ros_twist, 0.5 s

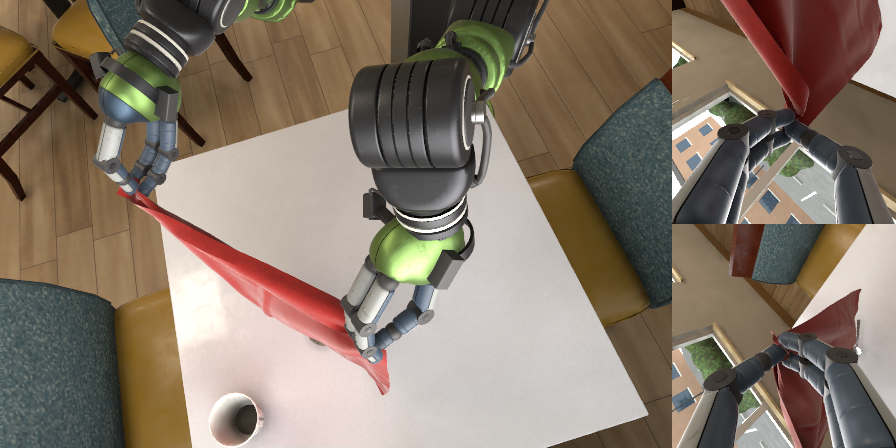R 796 -40 410, 64 -7 -77, -76 8 -64, 0, tips 0 -6 144, 12 4 146, -12 4 146. L 831 295 410, 73 -8 -67, -50 61 -62, 0, tips 0 10 143, 12 2 146, -12 1 145. Camera 886 342 879, -29 -27 -92, -48 87 -10

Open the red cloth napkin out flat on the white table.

right_twist: {linear: {x: 0.000, y: 0.000, z: 0.000}, angular: {x: 0.00, y: 0.00, z: 0.00}}
right_gripper: {position: 0.000}
right_thumb: {thumb_x: 0.000, thumb_y: 0.000, thumb_z: 0.000}
right_index: {index_x: 0.000, index_y: 0.000, index_z: 0.000}
right_middle: {middle_x: 0.000, middle_y: 0.000, middle_z: 0.000}
left_twist: {linear: {x: 0.000, y: 0.000, z: 0.000}, angular: {x: 0.00, y: 0.00, z: 0.00}}
left_gripper: {position: 0.000}
left_thumb: {thumb_x: 0.000, thumb_y: 0.000, thumb_z: 0.000}
left_index: {index_x: 0.000, index_y: 0.000, index_z: 0.000}
left_middle: {middle_x: 0.000, middle_y: 0.000, middle_z: 0.000}
